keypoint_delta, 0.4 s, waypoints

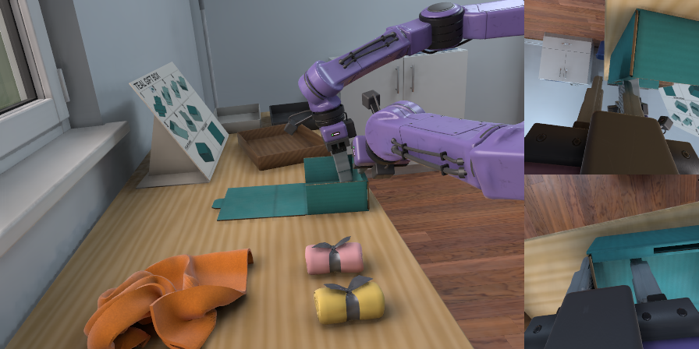R 146 364 925, 19 98 0, 0 0 -100, 46. L 181 310 813, -2 56 83, -100 -5 1, 24. Base. Camera 1172, -4 35 93, 99 11 0

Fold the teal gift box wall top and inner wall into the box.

R497502501501500499501500499 L496502502498506495508504496 B500500500
